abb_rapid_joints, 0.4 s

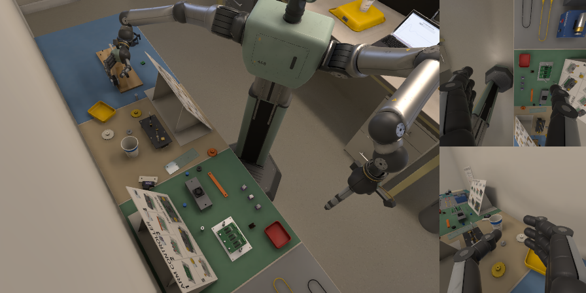R joints -53 47 62 61 -70 58 99, 253 -700 1093, 94 30 -19, 30 -95 -1, 38, tips 0 -28 145, 23 27 147, 0 27 146, -23 27 147. L joints 144 35 -144 85 -78 43 -96, 560 362 1327, 0 0 -100, 77 -63 0, 126, tips 0 76 145, 23 -74 147, 0 -74 147, -23 -74 147. Torso joints 899. Base. Camera 1077 73 2160, -52 -14 -84, -38 92 8
T_ROB_R: MoveAbsJ [-53.2,47.2,61.9,61.2,-69.5,57.8,98.7], vmax, fine, tool0;
T_ROB_R: g_MoveTo 37.9;
T_ROB_R: Set_thumb [0.0,-28.3,144.9];
T_ROB_R: Set_index [23.0,26.7,146.5];
T_ROB_R: Set_middle [0.0,27.3,146.5];
T_ROB_R: Set_ring [-23.0,27.4,146.8];
T_ROB_L: MoveAbsJ [143.8,35.0,-144.2,84.6,-78.4,42.8,-96.0], vmax, fine, tool0;
T_ROB_L: g_MoveTo 126.1;
T_ROB_L: Set_thumb [0.0,75.7,144.9];
T_ROB_L: Set_index [23.0,-74.1,146.5];
T_ROB_L: Set_middle [0.0,-74.1,146.5];
T_ROB_L: Set_ring [-23.0,-74.1,146.5];
Set_torso [899.0];
Set_base [0.0,0.0,0.0];

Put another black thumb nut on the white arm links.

T_ROB_R: MoveAbsJ [-42.9,62.2,39.4,56.9,-68.1,64.6,99.3], vmax, fine, tool0;
T_ROB_R: Set_thumb [0.0,-27.7,145.1];
T_ROB_R: Set_index [23.0,26.9,146.5];
T_ROB_R: Set_middle [0.0,27.4,146.4];
T_ROB_R: Set_ring [-23.0,27.5,146.7];
T_ROB_L: MoveAbsJ [144.0,35.1,-144.2,84.8,-78.4,42.7,-96.0], vmax, fine, tool0;
